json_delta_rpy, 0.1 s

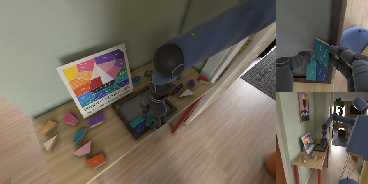R 563 45 38, 0 0 -100, -93 -38 0, 31, tips 0 -28 176, 15 26 178, -15 26 178. Base. Camera 308 216 629, 57 -21 -80, -26 -96 7

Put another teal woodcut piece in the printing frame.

{"arm": {"position": {"x": -0.9, "y": 0.7, "z": -0.1}, "grip": 0.10}}
